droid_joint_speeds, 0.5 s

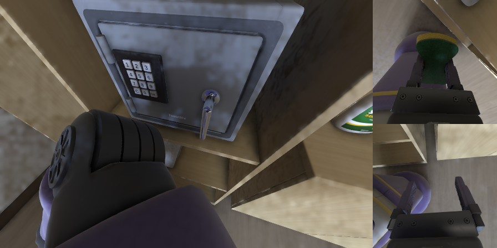R joints 54 73 -99 137 4 -38 -130, 272 -125 672, 46 42 -78, 72 -69 6, 68. L joints -38 4 7 111 -5 -61 -100, 96 237 515, 3 20 -98, 98 -19 -1, 35. Torso joints 210. Head 62 51. Camera 109 66 1125, 30 56 -77, 88 -48 0

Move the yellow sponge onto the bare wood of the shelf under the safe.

[0.00, 0.00, 0.00, 0.01, 0.00, 0.00, 0.00, 0.00, 0.74, 0.25, -0.24, -0.31, 0.10, -0.32, -0.38, 0.53, -0.001, 0.00, 0.00]
